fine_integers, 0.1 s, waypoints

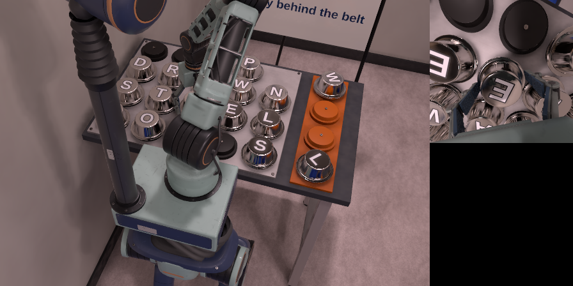R 415 115 31, -1 -1 -100, -61 80 0, 115. Base. Camera -604 -212 1127, 62 15 -77, 27 -96 3
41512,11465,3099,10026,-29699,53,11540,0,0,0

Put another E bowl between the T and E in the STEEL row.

41515,11322,2127,10052,-29726,70,10815,55,7,3
